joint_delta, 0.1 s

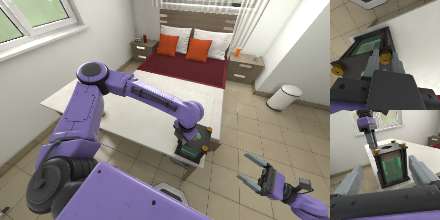R joints 125 112 22 121 151 65 -136, 356 -227 189, 28 96 4, 96 -28 0, 94. L joints 106 31 75 121 -54 -92 -95, 368 46 183, 0 0 -100, 50 87 0, 26. Torso joints 761. Base. Camera 120 30 692, 58 25 -77, 39 -92 0

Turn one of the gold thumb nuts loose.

R499500501500500501500500 L500500500501500500501495 B500500500
